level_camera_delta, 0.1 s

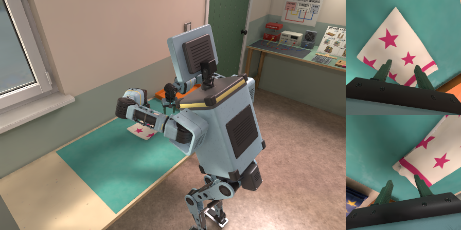R -46 995 1426, -8 99 15, -96 -4 -26, 57. L -215 992 1363, 4 99 16, 13 -16 98, 61. Base. Camera 1091, -1 58 81, 100 2 0

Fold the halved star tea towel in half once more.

R493493497497515500503 L495496488497484500497 B500500500
